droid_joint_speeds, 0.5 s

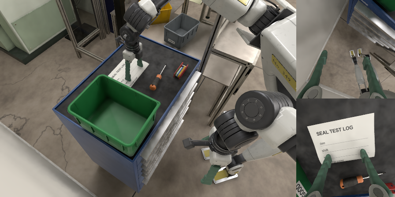R joints 147 31 -130 80 -69 27 -1, 658 -363 28, 0 0 -100, -69 -73 0, 102. L joints 150 27 -100 112 -84 26 152, 503 176 126, 0 0 -100, -38 -93 0, 124. Torso joints 411. Camera 748 313 780, -14 -54 -83, -97 22 1

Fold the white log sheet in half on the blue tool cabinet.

[-0.05, 0.00, 0.00, -0.01, 0.03, -0.03, 0.00, 0.18, 0.00, 0.00, 0.00, -0.01, 0.00, 0.00, -0.01, 0.00, 0.000]
